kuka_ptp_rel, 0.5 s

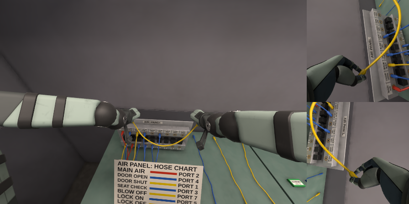R joints 170 4 18 128 19 10 -38, 505 -173 1232, 39 -44 -81, 82 57 8, 2, tips 14 29 104, 14 51 105, 6 38 52, -9 37 47. L joints 152 28 44 126 48 15 -48, 510 165 1211, 38 41 -83, -80 60 -8, 2, tips 13 -30 105, 13 -52 105, 6 -38 53, -9 -36 47. Torso joints 848. Base. Camera 141 10 1598, 81 9 -58, 11 -99 0

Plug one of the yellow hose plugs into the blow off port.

R: PTP_REL {A1 0.01, A2 9.33, A3 8.19, A4 -0.16, A5 7.24, A6 -0.33, A7 -7.85}
R: GRIP(0.0)
L: PTP_REL {A1 -4.86, A2 5.82, A3 -0.87, A4 -1.37, A5 -9.73, A6 -0.71, A7 -14.75}
L: GRIP(0.0)
